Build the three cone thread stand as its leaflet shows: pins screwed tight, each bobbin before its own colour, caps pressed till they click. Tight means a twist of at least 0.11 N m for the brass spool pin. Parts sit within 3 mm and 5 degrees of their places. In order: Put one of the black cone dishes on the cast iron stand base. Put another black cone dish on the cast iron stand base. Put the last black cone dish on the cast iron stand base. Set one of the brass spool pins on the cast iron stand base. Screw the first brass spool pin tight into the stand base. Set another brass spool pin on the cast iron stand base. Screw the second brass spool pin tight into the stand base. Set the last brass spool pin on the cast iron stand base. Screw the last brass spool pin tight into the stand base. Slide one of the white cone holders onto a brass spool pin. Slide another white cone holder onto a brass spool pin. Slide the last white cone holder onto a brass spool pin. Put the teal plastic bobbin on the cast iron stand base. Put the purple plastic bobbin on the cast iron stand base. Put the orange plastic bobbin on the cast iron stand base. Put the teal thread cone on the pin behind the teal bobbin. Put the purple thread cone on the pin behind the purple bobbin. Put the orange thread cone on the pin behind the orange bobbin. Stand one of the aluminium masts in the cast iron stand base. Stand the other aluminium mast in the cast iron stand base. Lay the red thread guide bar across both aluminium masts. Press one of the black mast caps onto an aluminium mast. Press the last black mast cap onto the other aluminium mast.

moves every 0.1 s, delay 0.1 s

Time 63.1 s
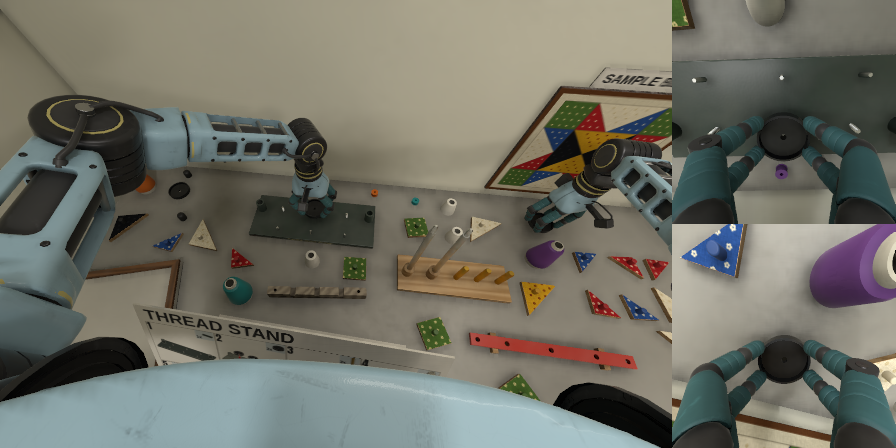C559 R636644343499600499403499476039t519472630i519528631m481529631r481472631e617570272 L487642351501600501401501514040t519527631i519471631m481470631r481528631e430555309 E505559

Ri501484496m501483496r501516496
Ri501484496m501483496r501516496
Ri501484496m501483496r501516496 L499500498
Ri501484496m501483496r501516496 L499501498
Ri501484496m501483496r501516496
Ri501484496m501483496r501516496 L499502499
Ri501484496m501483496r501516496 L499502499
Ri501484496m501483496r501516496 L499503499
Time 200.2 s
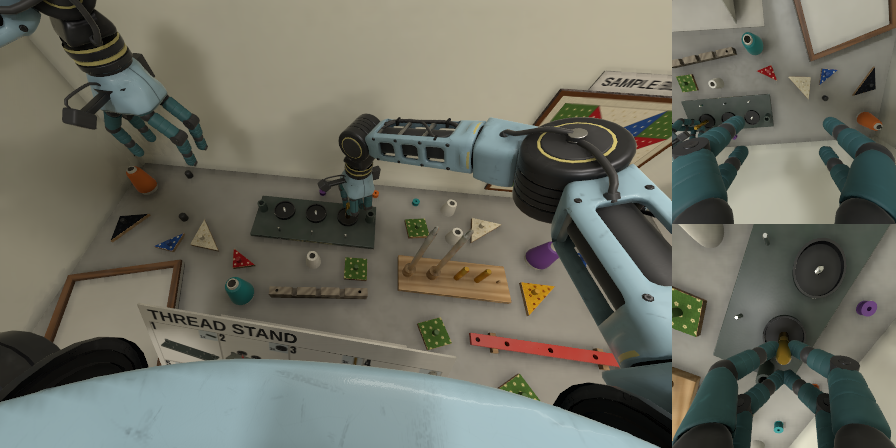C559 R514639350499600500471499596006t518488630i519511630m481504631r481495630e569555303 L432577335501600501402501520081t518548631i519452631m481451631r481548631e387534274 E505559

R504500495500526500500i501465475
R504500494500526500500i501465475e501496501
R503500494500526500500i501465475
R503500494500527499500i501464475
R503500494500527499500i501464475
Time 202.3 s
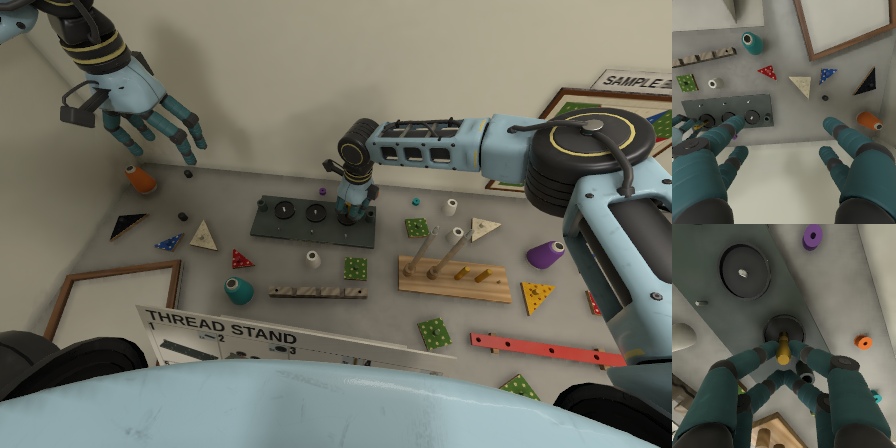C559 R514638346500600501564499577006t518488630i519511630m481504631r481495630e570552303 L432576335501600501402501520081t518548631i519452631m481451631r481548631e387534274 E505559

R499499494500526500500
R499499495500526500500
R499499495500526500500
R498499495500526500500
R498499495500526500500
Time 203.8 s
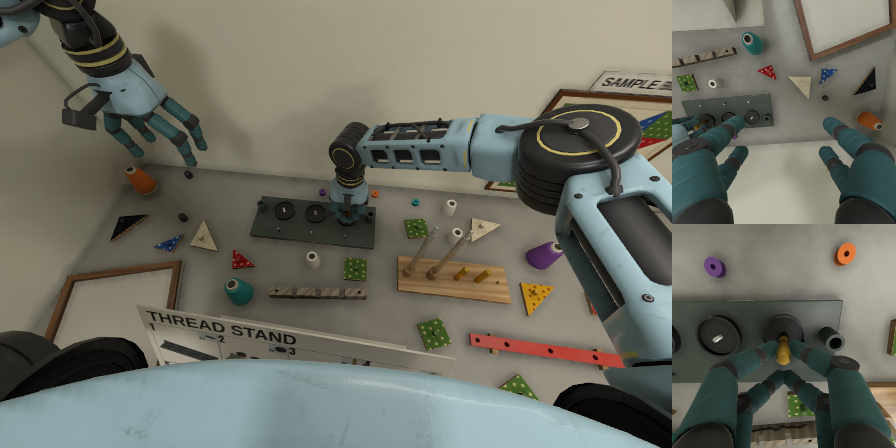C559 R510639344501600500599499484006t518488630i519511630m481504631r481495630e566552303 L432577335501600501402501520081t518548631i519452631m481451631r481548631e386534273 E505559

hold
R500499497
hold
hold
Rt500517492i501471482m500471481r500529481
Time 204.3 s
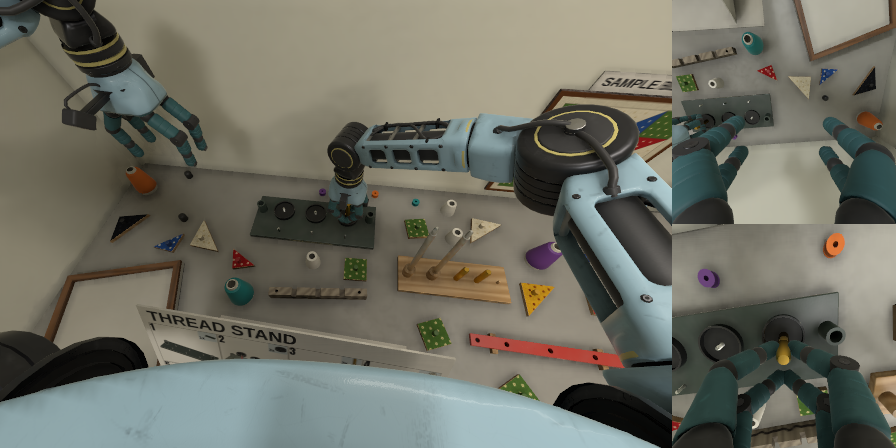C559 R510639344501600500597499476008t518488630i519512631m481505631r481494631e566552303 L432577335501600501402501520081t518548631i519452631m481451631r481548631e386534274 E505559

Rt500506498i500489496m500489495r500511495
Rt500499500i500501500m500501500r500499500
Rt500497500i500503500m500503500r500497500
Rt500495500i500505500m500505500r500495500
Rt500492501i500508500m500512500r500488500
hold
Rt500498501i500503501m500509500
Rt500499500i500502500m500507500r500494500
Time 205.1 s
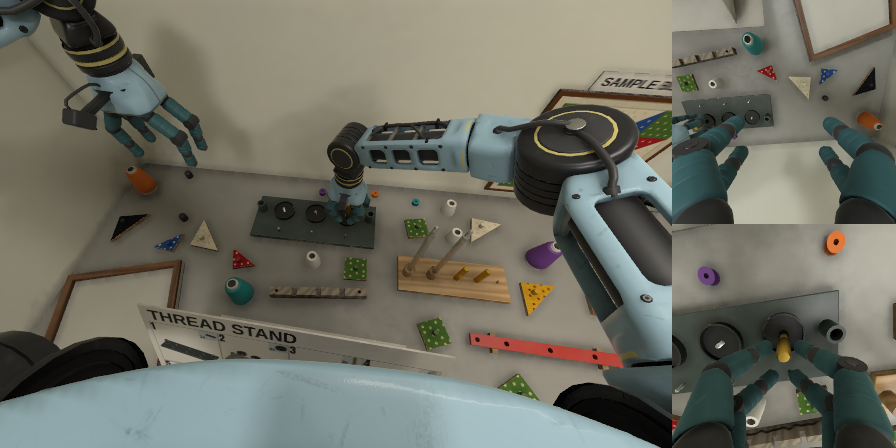C559 R510639344501600500597499476025t519479631i519520631m481517631r481483631e566552304 L432577335501600501402501520081t518548631i519452631m481451631r481548631e386534274 E505559

hold
Rt500499500
Ri500501500
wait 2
R502500499500492500500
R504500499500483500500
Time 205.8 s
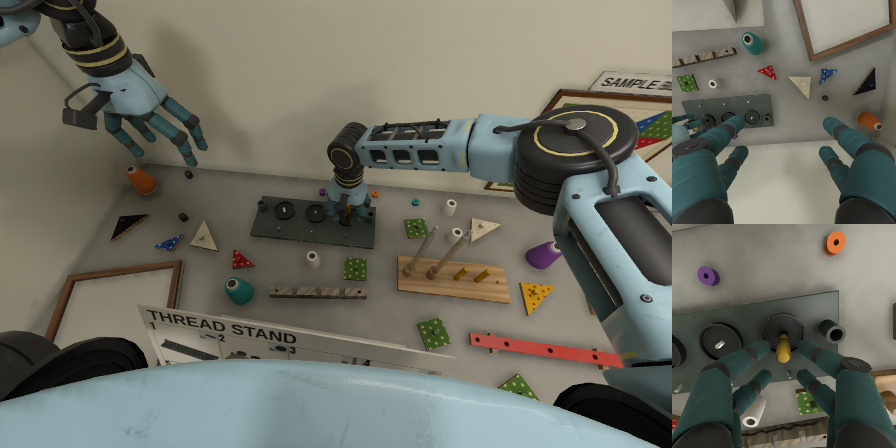C559 R510639344501600500597499477027t519478631i519522631m481522631r481478631e566552303 L432577335501600501402501520081t518548631i519452631m481451631r481548631e386534274 E505559

R506499499500470500500e503500500
R508499499500459500500e504499500
R509499499500452500500e505499500
R509499500500448500500e507501499
R509499501500447500500e506502499
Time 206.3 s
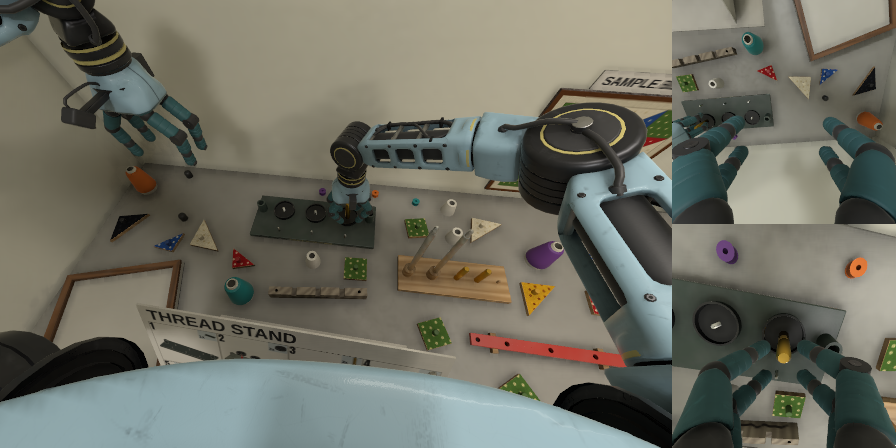C559 R512638344501600501598499522027t519478631i519522631m481522631r481478631e568551303 L432576335501600501402501520081t518548631i519452631m481451631r481548631e386534274 E505559

R508499502500447500500e505503499
R507499504500447500500e503504499
R506499505500447500500e502505499
R506499506500447500500e500505500
R505499506500447500500e499505500
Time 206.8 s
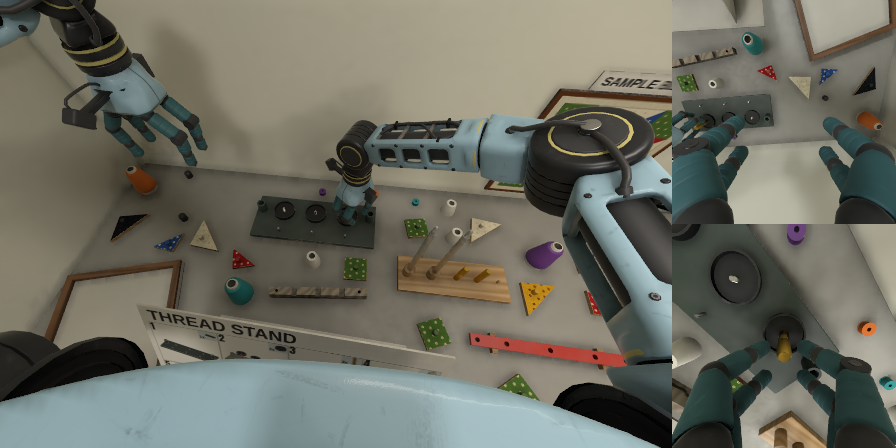C559 R514639346501600501560499580027t519478631i519522631m481522631r481478631e570553303 L432577335501600501402501520081t518548631i519452631m481451631r481548631e386534274 E505559

R504500507500447500500e497505500
R503499507500447500500e497505500
R502500507500447500500e495506500
R501499507500447500500e494506500
R499499507500447500500e492506500
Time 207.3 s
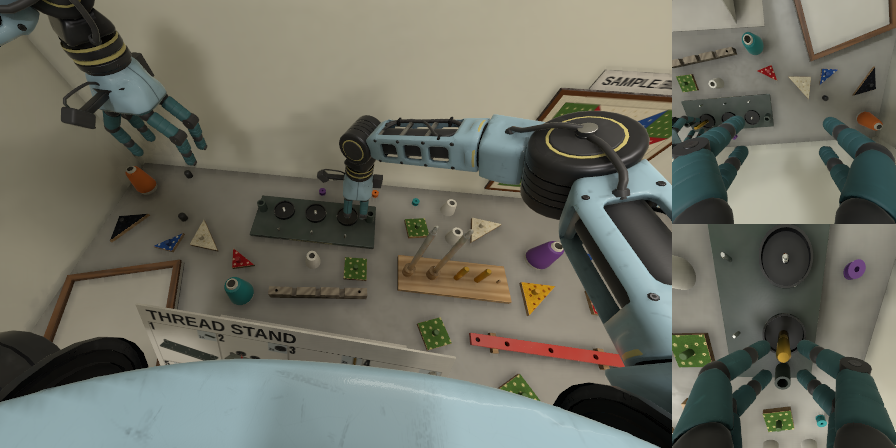C559 R514638349500600501493499600027t519478631i519522631m481522631r481478631e569554303 L432577335501600501402501520081t518548631i519452631m481451631r481548631e386534274 E505559

R498500507500447500500e491506500
R497500506500447500500e491506500
R496500506500446500500e490506500
R496499505500446500500e490505500
R495499504500447500500e489505500
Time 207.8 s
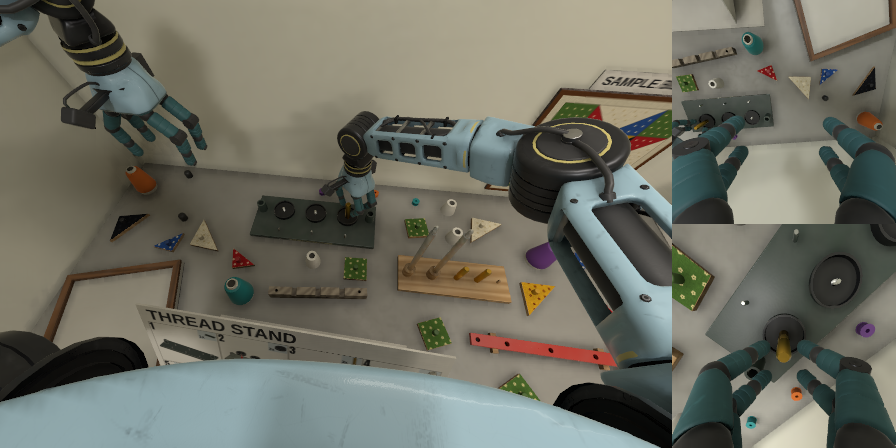C559 R513638352500600500429500571027t519478631i519522631m481522631r481478631e566556303 L432576335501600501402501520081t518548631i519452631m481451631r481548631e386534274 E505559

R494499502500447500500e489504500
R493499502500447500500
R492499501500447500500
R492499500500447500500
R492499499500447500500
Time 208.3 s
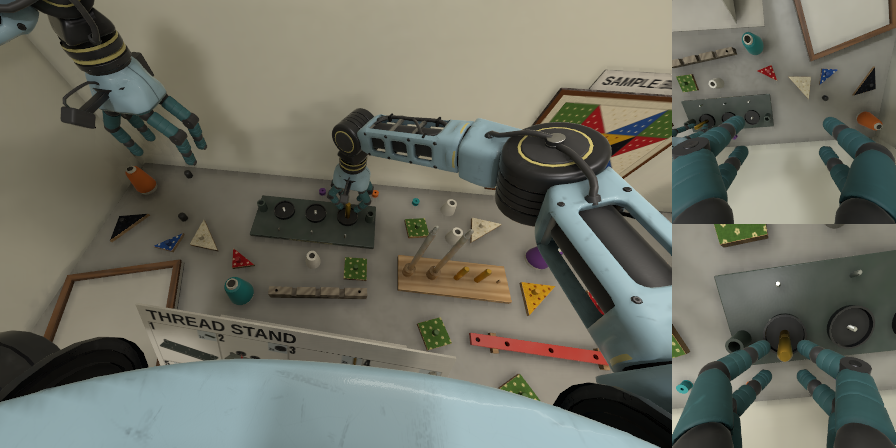C559 R510638353500600499400500507027t519478631i519522631m481522631r481478631e562558303 L432577335501600501402501520081t518548631i519452631m481451631r481548631e386534274 E505559

R493499498500447501500e493502499
R493499496500447501500e494500500
R493499494500447500500
R494499493501447500500
R495498492501447500500
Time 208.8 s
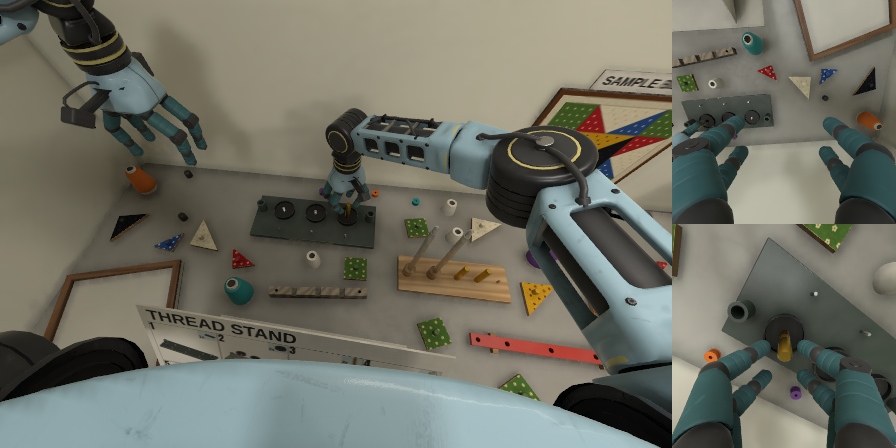C559 R507638351500600499420499441027t519478631i519522631m481522631r481478631e561558303 L432576335501600501402501520081t518548631i519452631m481451631r481548631e387534274 E505559

R496499492500447500500
R497499491500447500500e500500500
R498500491500446500500e501499500
R500499490500446500500e503498500
R501499490500447500500e505499500
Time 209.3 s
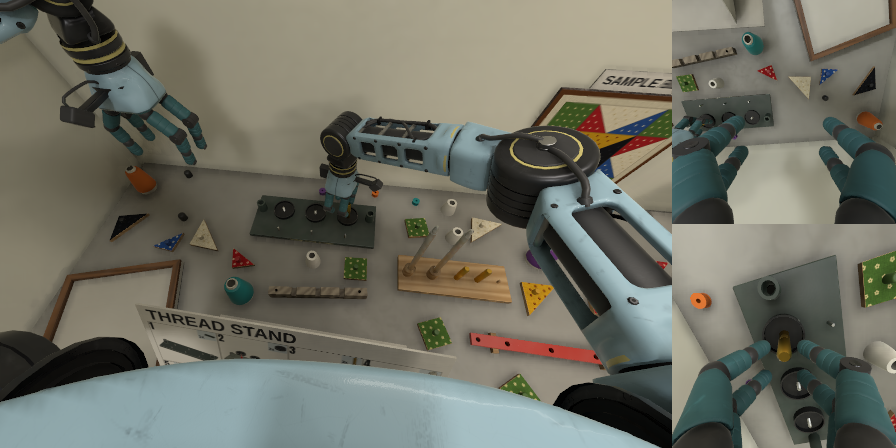C559 R506638348501600499478499402027t519478631i519522631m481522631r481478631e562558303 L432576335501600501402501520081t518548631i519452631m481451631r481548631e387534274 E505559

R502499490500448500500e506499500
R503500491500450500500e506499500
R503499492500454500500
R503499493500462500500
R502499494500471500500
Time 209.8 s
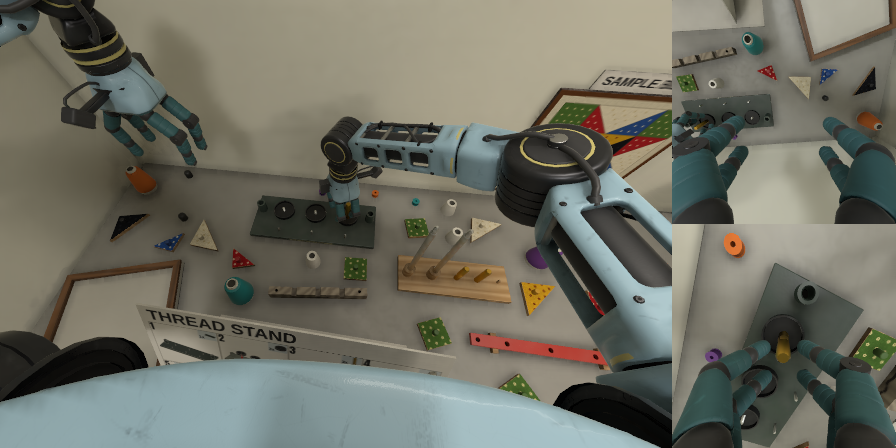C559 R507638346501600500544499410027t519478631i519522631m481522631r481478631e565557303 L432577335501600501402501520081t518548631i519452631m481451631r481548631e386534274 E505559

R502499496500482500500
hold
hold
hold
hold
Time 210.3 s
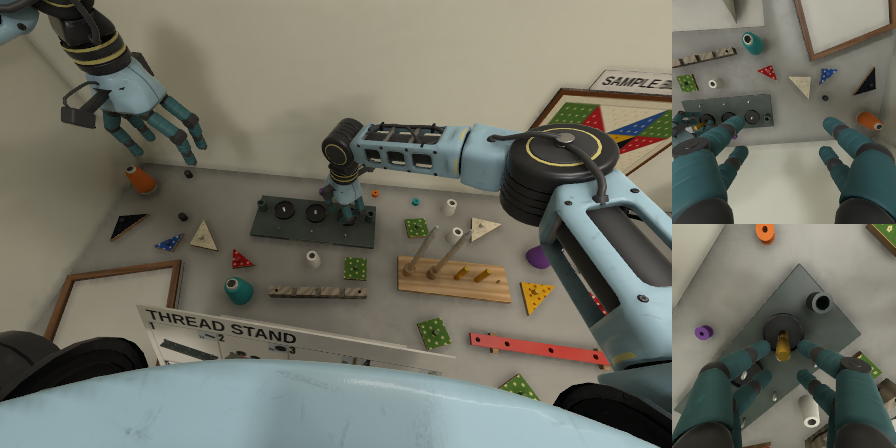C559 R507638345501600500562499421027t519478631i519522631m481522631r481478631e565557303 L432577335501600501402501520081t518548631i519452631m481451631r481548631e387534274 E505559

Rt500505500i500495500m500494500r500506500
hold
Rt500505500m500494500
Rt500505500i500495500m500494500r500506500
Rt500505500i500496500m500494500r500506500
Rt500505500i500495500m500494500r500506500
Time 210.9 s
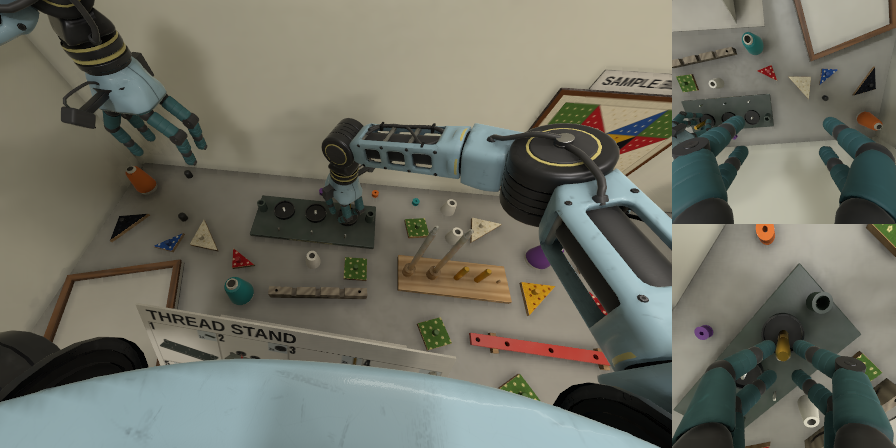C559 R507638345501600500562499421014t519485631i519516631m481515631r481486631e565557303 L432577335501600501402501520081t518548631i519452631m481451631r481548631e386534274 E505559

Rt500500499i500495500m500494500r500506500
R501500499t500499500i500500501m500494500r500506500
Ri500501500m500494500r500506500
Rt500506498i500491497m500493497r500507497
Rt500517493i500475488m500478487r500521487
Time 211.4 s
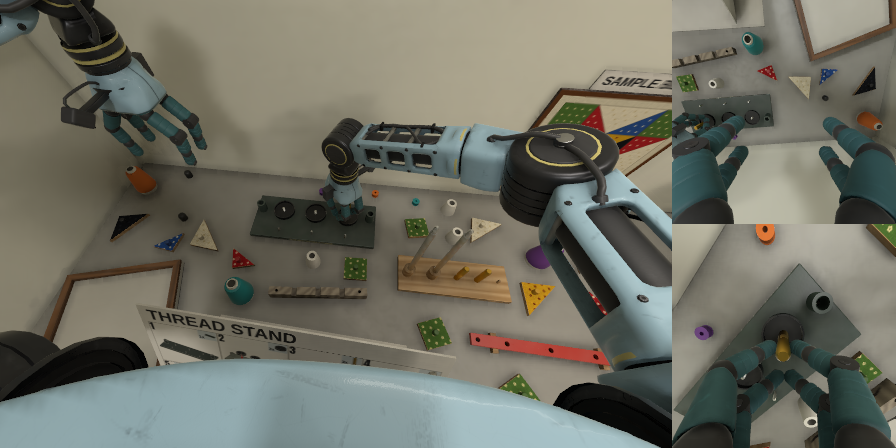C559 R507638345501600500562499421011t519486631i519513631m481507632r481493632e565557303 L432577335501600501402501520081t518548631i519452631m481451631r481548631e386534274 E505559

Rt500525486i500464476m500467475r500533475
Rt500526485i500462473m500466473r500534473
hold
hold
R500498499500503500500
R500499500500508500500
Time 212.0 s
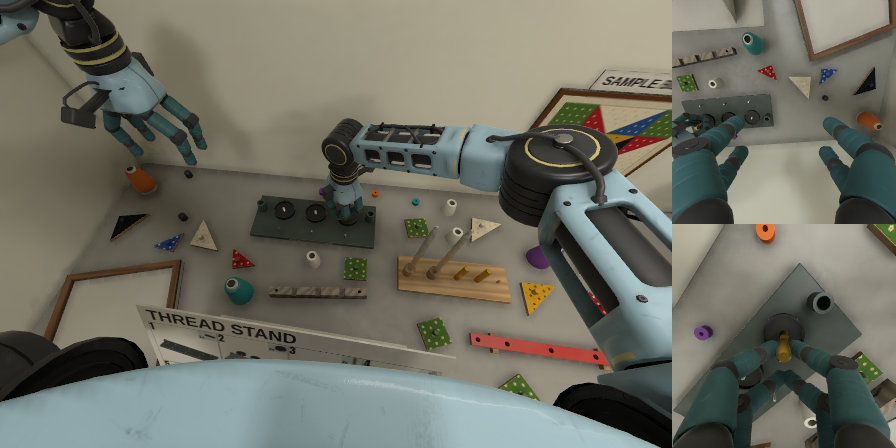C559 R507638345501600500561499421007t519488630i519511631m481505630r481495630e565557303 L432577335501600501402501520081t518548631i519452631m481451631r481548631e386534274 E505559

R499499501500515500500
R499499502500520500500
R499499502500524500500
R499499503501525500500e494499500
R499499503501526500500e494499500
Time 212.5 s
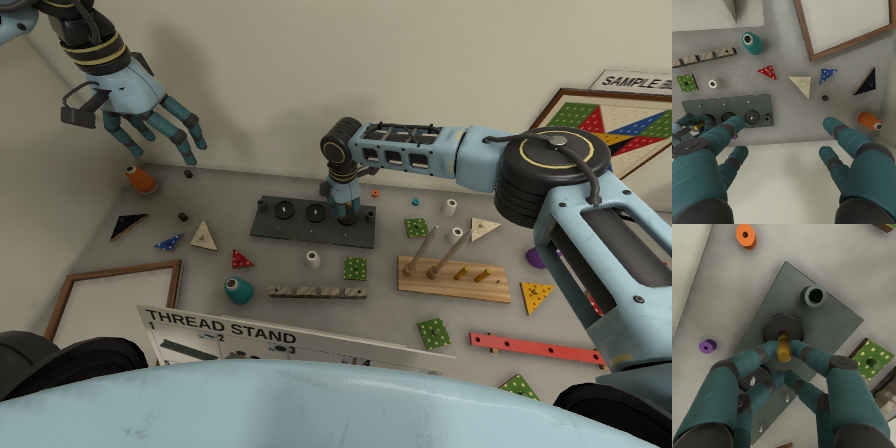C559 R506638346501600499540499408007t518489630i519511631m481505630r481495630e564558303 L432577335501600501402501520081t518548631i519452631m481451631r481548631e386534274 E505559

R499499503501526500500e494499500
R500499503500526501500e495500500
R500499503500526501500
R500499503500526500500
R501499503501527500500
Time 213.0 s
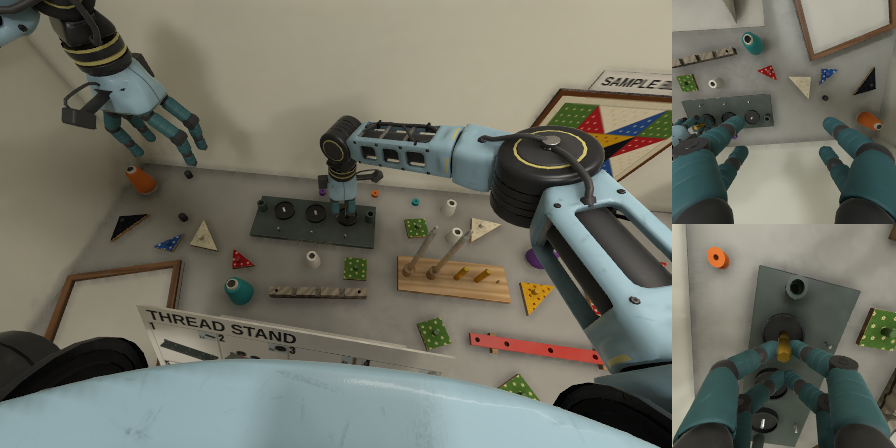C559 R506639347500600499506499400007t518489630i519511631m481505630r481495630e562558303 L432577335501600501402501520081t518548631i519452631m481451631r481548631e386534274 E505559

R501499503501527500500
R502499503501526500500
R502499503500526500500
R502499503500526500500
R502500503500526500500
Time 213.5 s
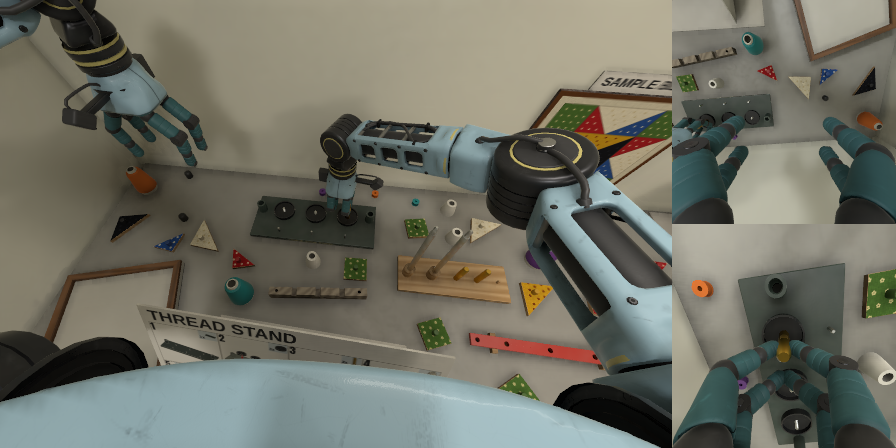C559 R506639349500600499470499405007t518489630i519511631m481505630r481495630e561559303 L432577335501600501402501520081t518548631i519452631m481451631r481548631e386534274 E505559

R502500503500526500500
R503499503500526500500e496499500
R503499503501526500500
R503499502501526500500
R504499502501526500500
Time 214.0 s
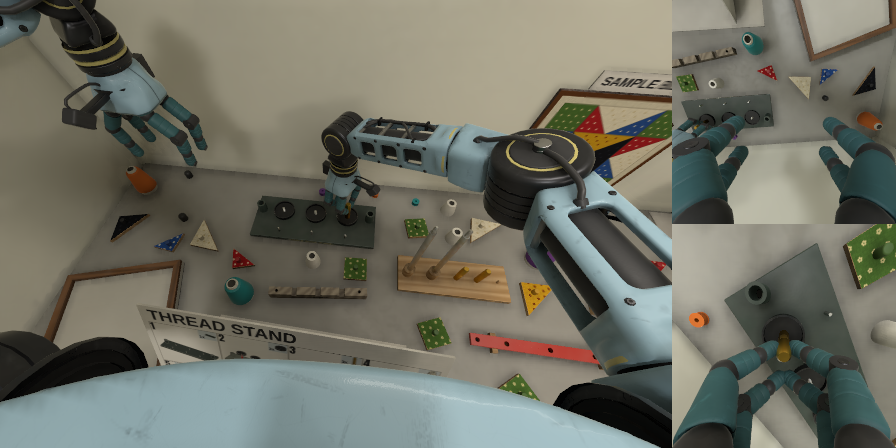C559 R506638350500600499439499421007t518489630i519511631m481505630r481495630e561558303 L432577335501600501402501520081t518548631i519452631m481451631r481548631e386534274 E505559

R504499502500526500500
R504500502500526500500
R504500502500526500500
R504499501500526500500
R504499501500526500500e499498500
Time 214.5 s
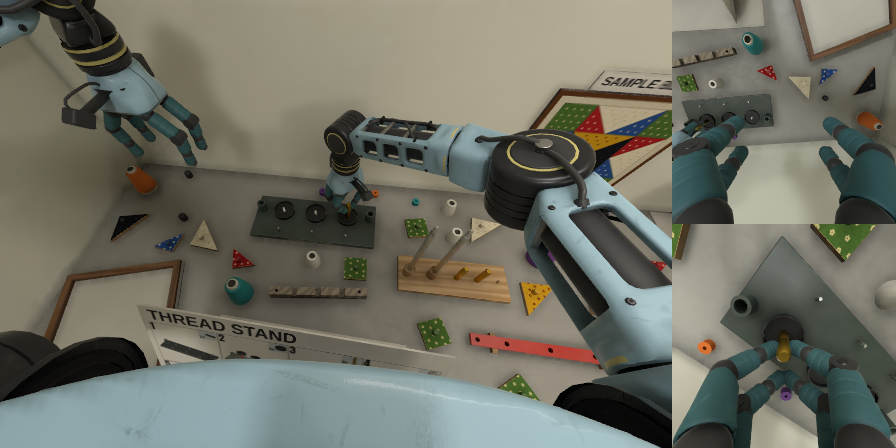C559 R507638352500600499416499446007t518489630i519511631m481505630r481495630e561559303 L432577335501600501402501520081t518548631i519452631m481451631r481548631e386534274 E505559

R504499501500526500500
R504499501500526500500
R505499500500527500500
R505499500501527500500
R505499500501526500500t500524487i500462473
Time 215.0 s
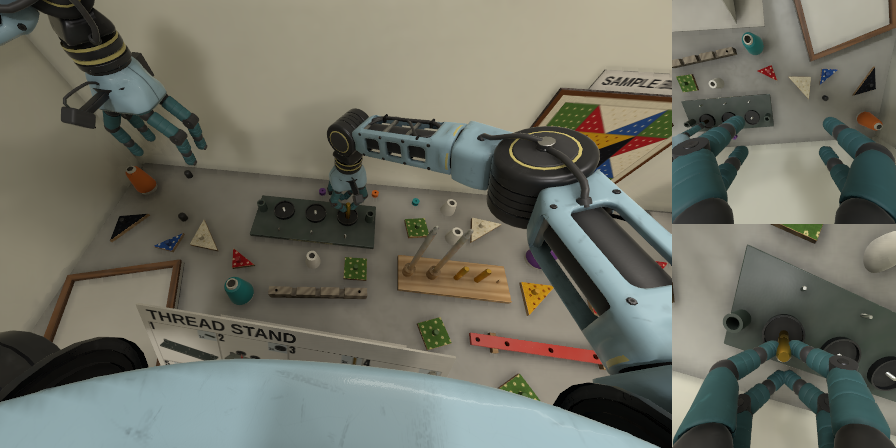C559 R508638352499600499402499479007t518489630i519511631m481505630r481495630e562558303 L432577335501600501402501520081t518548631i519452631m481451631r481548631e386534274 E505559

R505499499500526500500
R505499499500526500500
R505499498500526500500e502497500
R505499498500526500500
R505499498500526500500
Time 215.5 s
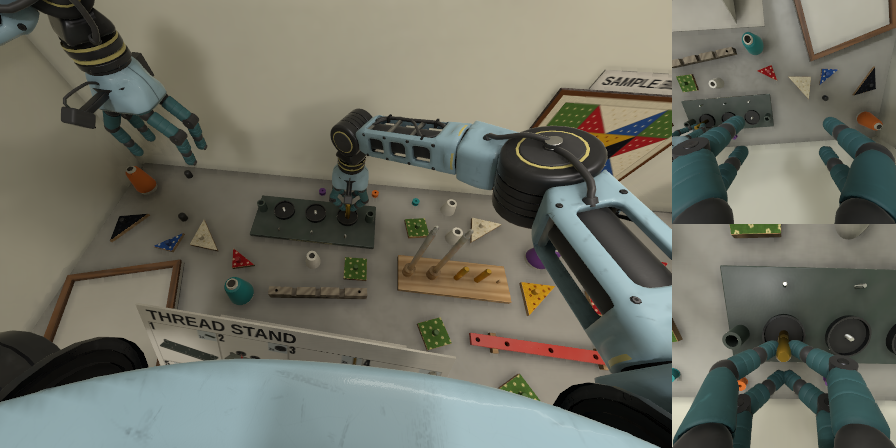C559 R510638353499600500401499514007t518488630i519511631m481505630r481495630e563557303 L432577335501600501402501520081t518548631i519452631m481451631r481548631e386534274 E505559

R505499498500527500500
R505499498500527500500
R505499497500526500500
R505499497500526500500
R504499496500526500500e503497500
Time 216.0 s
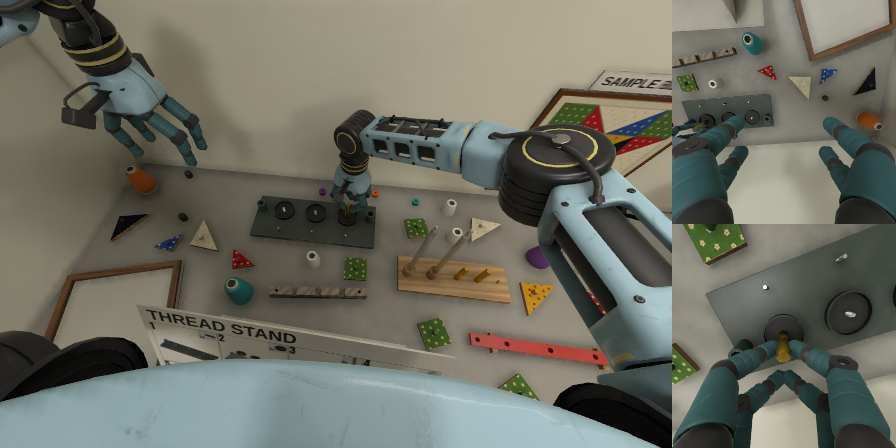C559 R511638352499600500412499548007t518488630i519511631m481505630r481495630e565557303 L432577335501600501402501520081t518548631i519452631m481451631r481548631e386534274 E505559

R504499496500526500500e502496500
R504499496500526500500
R504499496500526500500
R504499496500526500500
R504499496500526500500
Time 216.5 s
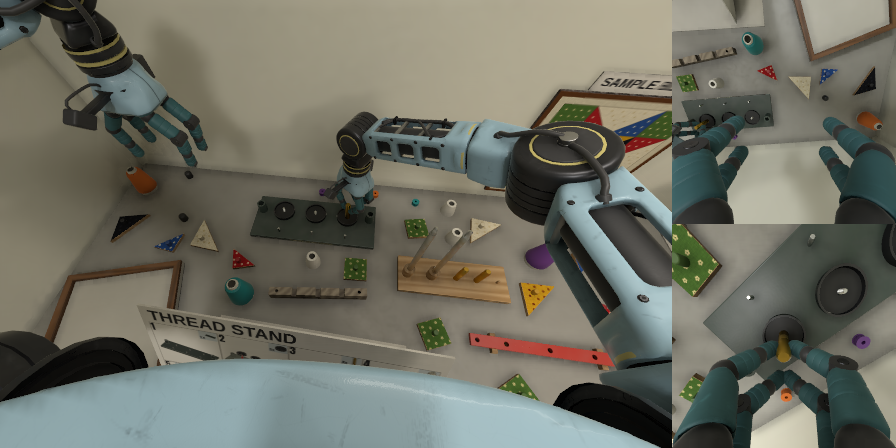C559 R513639352499600501434499575007t518488630i519511631m481505630r481495630e567556303 L432577335501600501402501520081t518548631i519452631m481451631r481548631e386534274 E505559

R504499496500527500500
R503499495500527500500
R503499495500527500500e502497500
R503499495500526500500e501496501
R502500495500526500500
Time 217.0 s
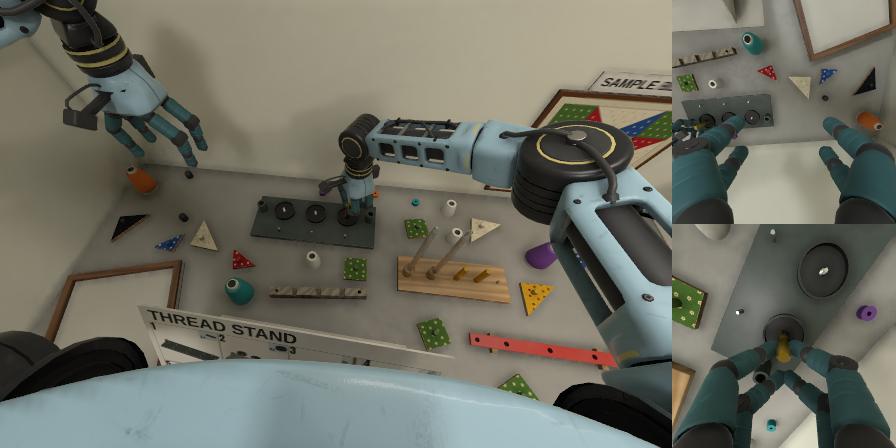C559 R514639350500600501465499594007t518488630i519511631m481505630r481495630e568555303 L432577335501600501402501520081t518548631i519452631m481451631r481548631e386534274 E505559

R502500495500526500500i500462472
R502499494500526500500
R502499494500526500500
R501500494500526500500
R501500494500526500500
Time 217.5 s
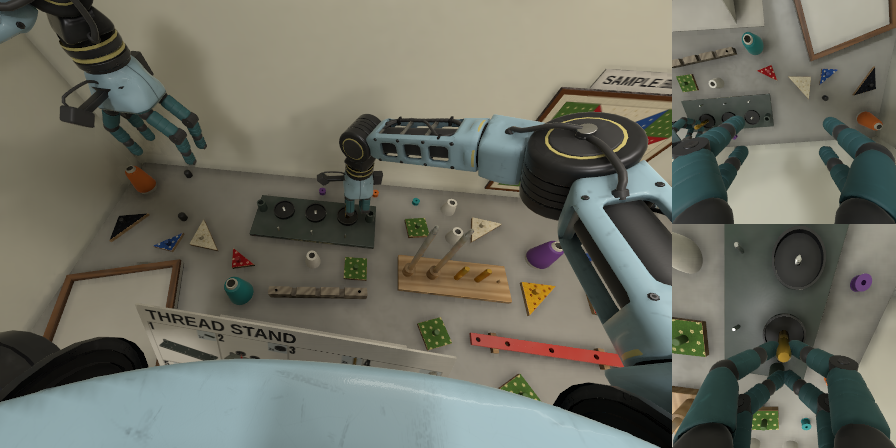C559 R514638349500600501499499600007t518489630i519511631m481505630r481495630e570554303 L432576335501600501402501520081t518548631i519452631m481451631r481548631e387534274 E505559

R500499494500526500500
R500499494500526500500e499497500
R499499494500525500500e498497500
R500499495500518501500e498497501
hold
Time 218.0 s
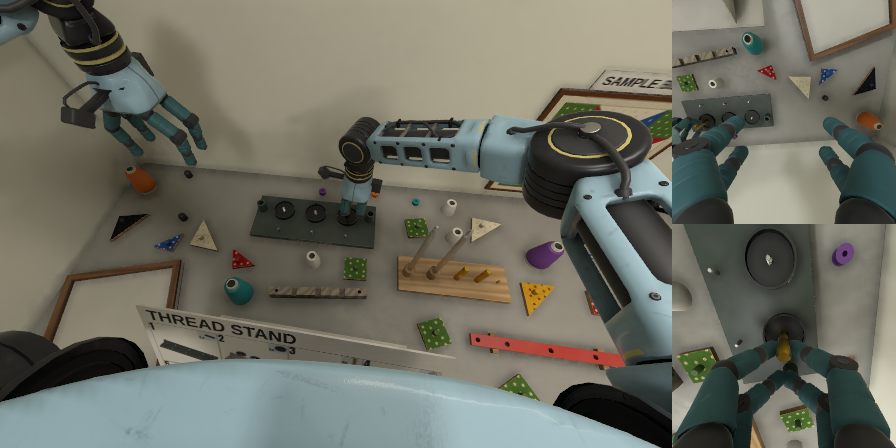C559 R514639347500600501532499595007t518489630i519511631m481505630r481495630e570553303 L432577335501600501402501520081t518548631i519452631m481451631r481548631e386534274 E505559

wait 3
R500499498500500500500
hold
R500499498500501500500
R500499497500508500500
R500499496500516500500
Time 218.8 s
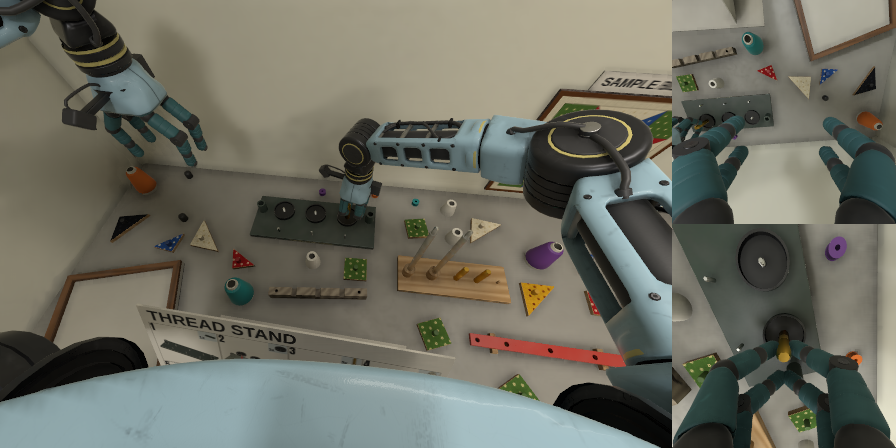C559 R514639347500600501536499593007t518489630i519511631m481505630r481495630e570553303 L432577335501600501402501520081t518548631i519452631m481451631r481548631e386534274 E505559

R499499496500522500500
R499499496500525500500
R498499496500526500500
R498499496500526500500
R498499496500526500500
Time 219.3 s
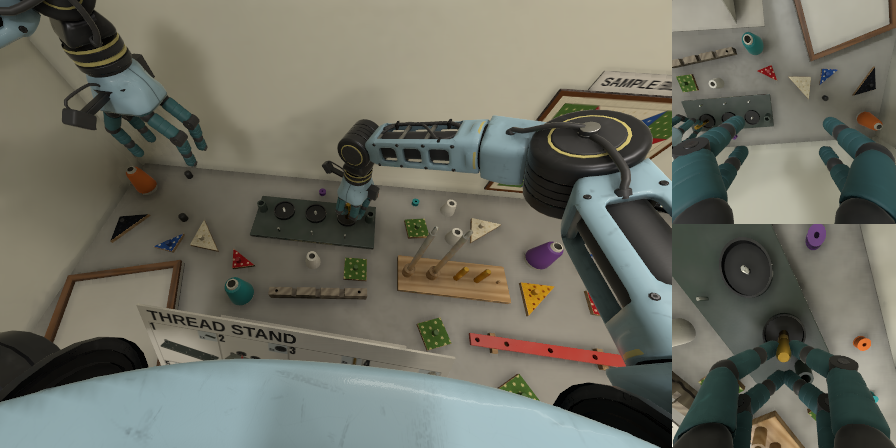C559 R514639346501600501562499579007t518489630i519511631m481505630r481495630e570553303 L432577335501600501402501520081t518548631i519452631m481451631r481548631e386534274 E505559

R498499496500526501500e497497501
R498499497500526501500
R498499497500526500500t500523488i500461471
R497499497500526500500
R497499497500526500500
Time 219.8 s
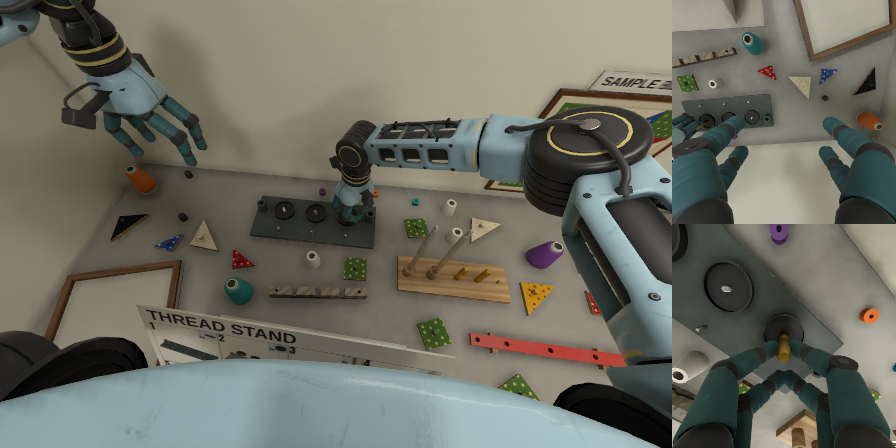C559 R513639345501600500585499553007t518488630i519511631m481505630r481495630e569552303 L432577335501600501402501520081t518548631i519452631m481451631r481548631e386534274 E505559

R497499497501526500500
R496499497501526500500
R496499498500526500500
R496499498500526500500
R496499498500526501500e494499501
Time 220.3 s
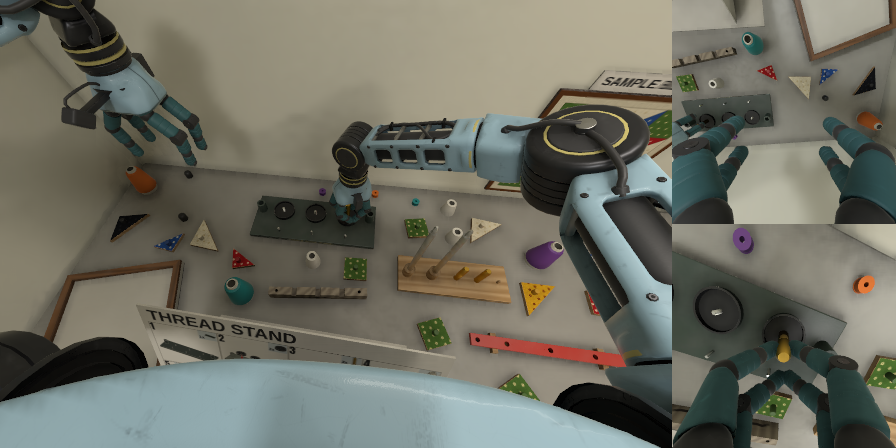C559 R512639344501600500598499520007t518488630i519511631m481505630r481495630e568552303 L432577335501600501402501520081t518548631i519452631m481451631r481548631e386534274 E505559

R497499498500526500500
R497499498500525500500
R497499498500523500500
R497499499500519500500
R498499498501515500500
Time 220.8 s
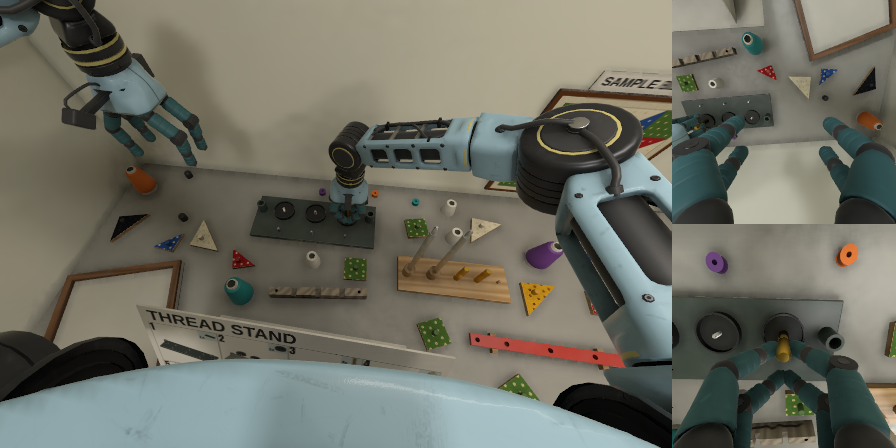C559 R510639344501600500599499487007t518488630i519511631m481505630r481495630e566552303 L432577335501600501402501520081t518548631i519452631m481451631r481548631e386534274 E505559

hold
R500499498
hold
hold
hold
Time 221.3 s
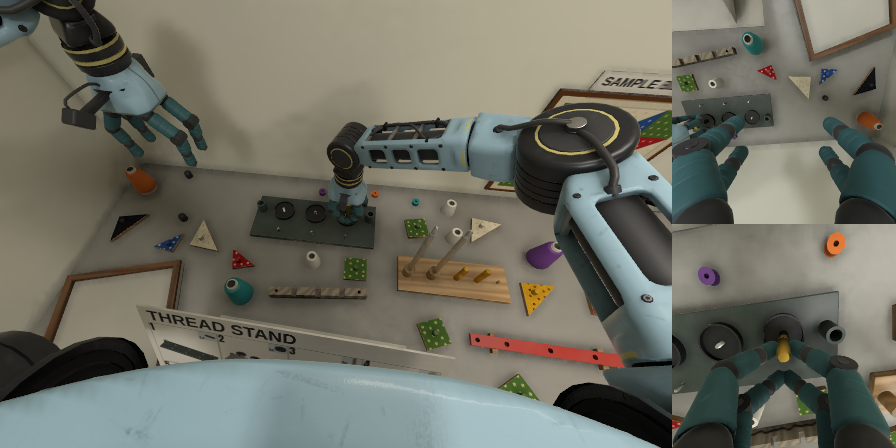C559 R510639344501600501597499477007t518488630i519511631m481505630r481495630e566551303 L432577335501600501402501520081t518548631i519452631m481451631r481548631e386534274 E505559

Rt501512495i499478488m500481489r500519489
Rt501500500i500500499m500499500r500499500
Rt500498500i500502500m500502500r500498500
Rt500496500i500504500m500504500r500496500
Rt500492500i500507500m500512500r500489500
Rt500492500i500507500r500489500
Rt500497500i500504500m500509500
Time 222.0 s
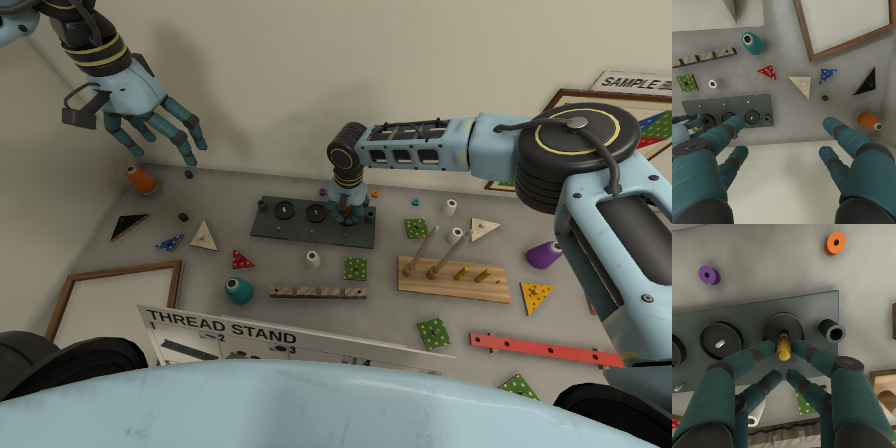C559 R510639344501600500597499477023t518480631i519519631m481515631r481485631e566551304 L432577335501600501402501520081t518548631i519452631m481451631r481548631e386534274 E505559

Ri500501500r500495500
Rt500499500i500502500m500505500r500495500
hold
hold
hold
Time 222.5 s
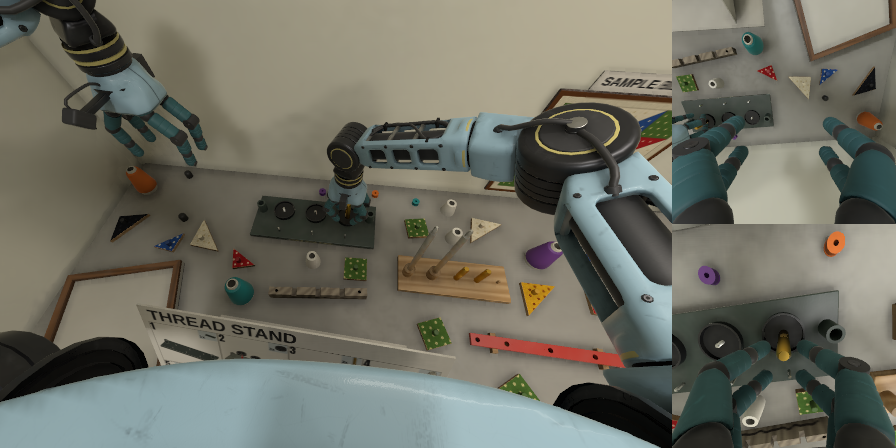C559 R510639344501600500597499477028t518478631i519522631m481522631r481478631e566551304 L432577335501600501402501520081t518548631i519452631m481451631r481548631e386534274 E505559

hold
R502499499500492500500
R504499499500483500500
R506499499500470500500
R508499499500459501500e506500500
R509499500500452501500
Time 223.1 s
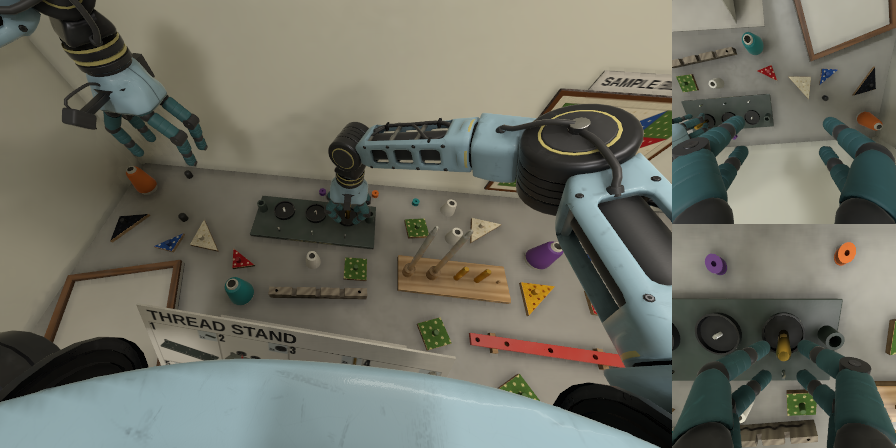C559 R511638344501600501600499502028t518478631i519522631m481522631r481478631e568552303 L432577335501600501402501520081t518548631i519452631m481451631r481548631e386534274 E505559

R509499501500449500500
R509499501500448500500
R508500502500447500500
R508500504500447500500e501503500
R507500505500447500500
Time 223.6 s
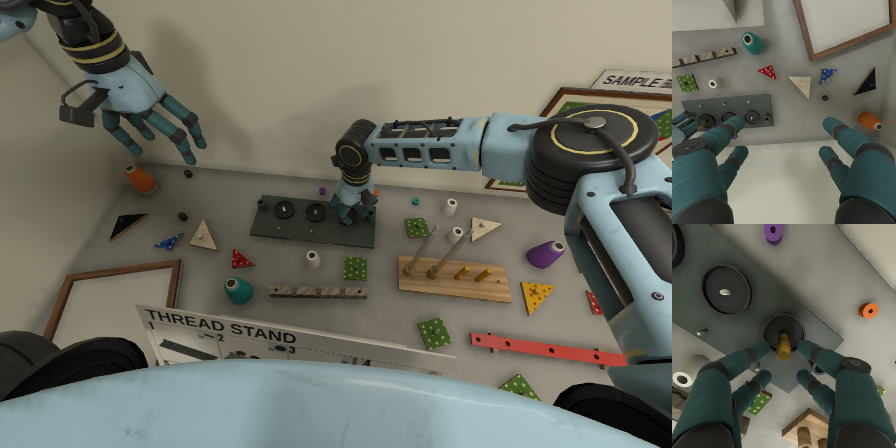C559 R513638345500600501576499566028t518478631i519522631m481522631r481478631e570552303 L432576335501600501402501520081t518548631i519452631m481451631r481548631e386534274 E505559

R506499506500447500500
R505499506500447500500
R504499507500447500500
R503499507500446500500e496504500
R501499508500446500500e492504501
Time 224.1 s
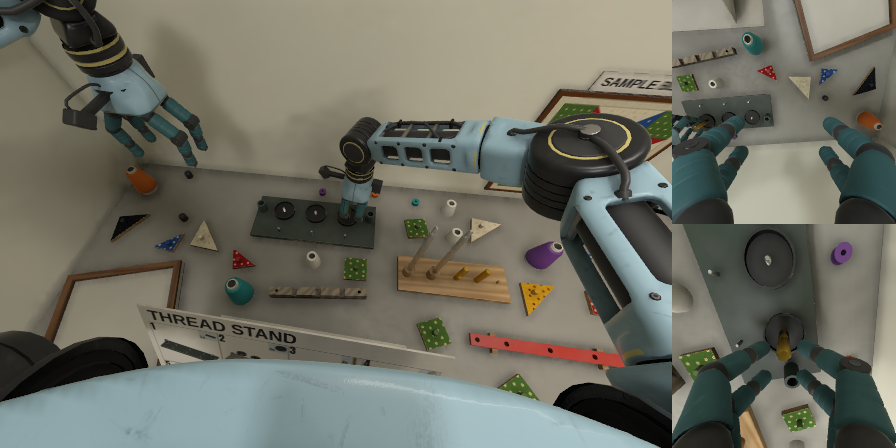C559 R514639348500600501514499599028t518478631i519522631m481522631r481478631e570554303 L432577335501600501402501520081t518548631i519452631m481451631r481548631e386534274 E505559

R499499507500447500500e491504501
R498499507500447500500e491505500
R497500507500447500500e491506499
R497500506500447500500e490506500
R496500506500447500500e490506499
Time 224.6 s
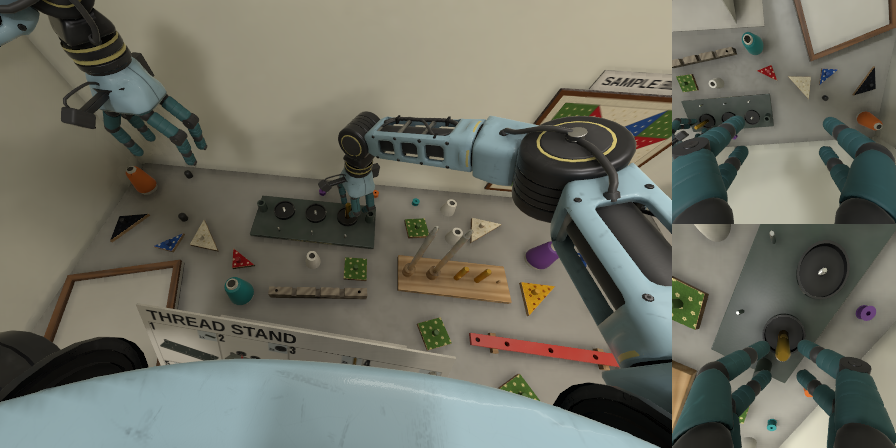C559 R513638351500600500446500584028t518478631i519522631m481522631r481478631e567555303 L432577335501600501402501520081t518548631i519452631m481451631r481548631e386534274 E505559

R495499505501447500500e490505500
R494499504501447500500e490504500
R493499502500446500500e490504499
R493499501500447500500e489504500
R493499500500447500500
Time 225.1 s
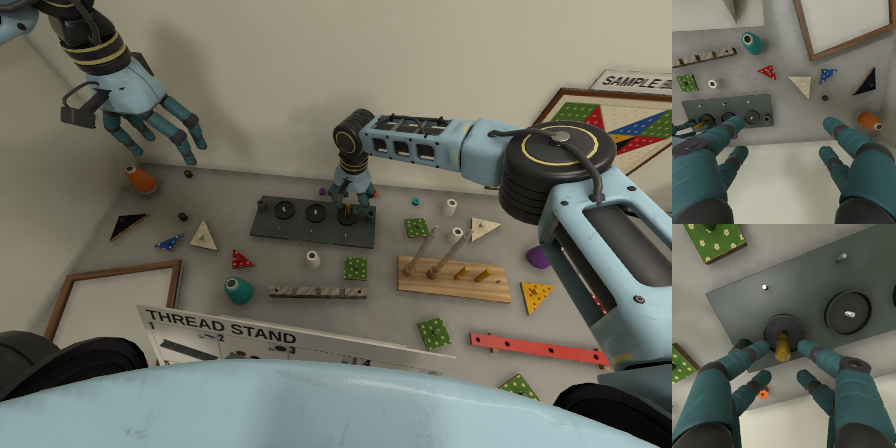C559 R510638353500600500404500528028t518478631i519522631m481522631r481478631e564557303 L432576335501600501402501520081t518548631i519452631m481451631r481548631e386534274 E505559

R492499500500447500500
R492499498500447500500
R493499497500447500500
R493499496500447501500e494501500
R493499495500447501500
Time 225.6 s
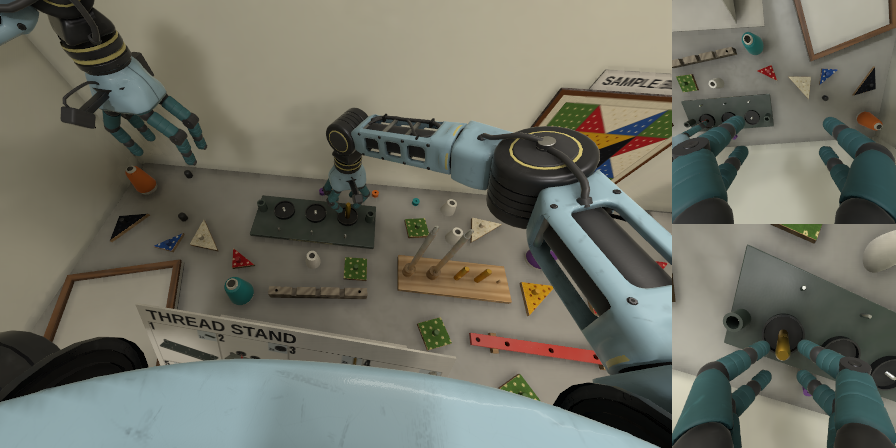C559 R507638352500600499409499459028t518478631i519522631m481522631r481478631e561558303 L432577335501600501402501520081t518548631i519452631m481451631r481548631e387534274 E505559

R494499494500446500500
R494499493500447500500
R496499492500447500500
R497499491500447500500e501499500
R499499491500447500500e502498500
